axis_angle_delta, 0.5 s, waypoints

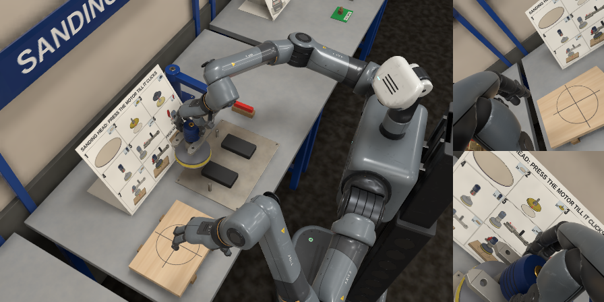R 616 76 1059, 0 -2 -100, 100 -4 0, 48, tips 17 16 124, 27 79 125, 6 81 125, -15 73 121. L 405 452 1142, 0 0 -100, -100 0 0, 96, tips 17 13 122, 29 -106 123, 6 -107 125, -18 -107 121. Base. Camera 193 858 2119, 22 -56 -80, -93 -37 1

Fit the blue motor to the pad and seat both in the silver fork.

right position: -0.1 -0.2 2.9; rotation: -0.96 -0.04 -0.28 0.1; gripper: 5.3; thumb: 0.0 -0.3 0.0; index: 0.0 0.3 0.0; middle: 0.0 0.3 0.0; ring: 0.0 0.3 0.0
left position: -0.1 -0.1 0.1; rotation: 0.64 -0.77 -0.02 0.1
base: 0.0 0.0 0.0
